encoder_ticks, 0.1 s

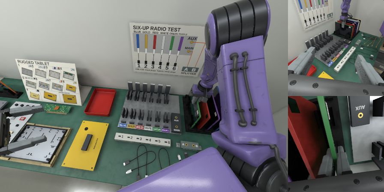R joints 135 4 -36 114 53 -39 -29, 387 -464 946, 0 1 -100, 48 88 1, 11. L joints 158 111 35 127 -18 -81 135, 384 221 1185, 13 -93 -33, -98 -7 -17, 94. Torso joints 818. Base. Head -21 52. Camera 120 -27 1527, 57 -22 -79, -36 -93 0
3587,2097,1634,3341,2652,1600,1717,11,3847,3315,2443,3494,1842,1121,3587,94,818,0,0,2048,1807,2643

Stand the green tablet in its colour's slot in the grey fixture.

3599,2089,1628,3346,2649,1588,1724,0,3846,3316,2444,3494,1842,1120,3588,94,818,0,0,2048,1807,2643
